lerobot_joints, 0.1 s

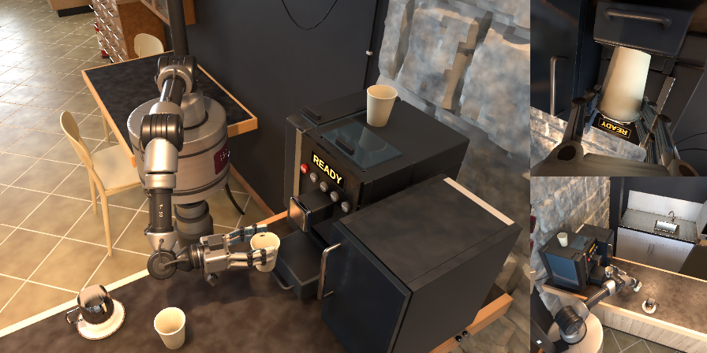R joints 73 83 55 -99 -98 41, 431 -445 200, 87 49 0, -49 87 0, 65. Torso joints 215. Camera 630 -1165 1027, -20 75 -63, 97 25 -1
{"j1.pos": 72.8, "j2.pos": 83.4, "j3.pos": 55.3, "j4.pos": -99.4, "j5.pos": -97.9, "j6.pos": 40.7, "grip.pos": 54, "t1.pos": 214.9}

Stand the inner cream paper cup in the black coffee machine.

{"j1.pos": 72.1, "j2.pos": 85.0, "j3.pos": 52.1, "j4.pos": -100.2, "j5.pos": -99.7, "j6.pos": 42.0, "grip.pos": 54, "t1.pos": 214.9}
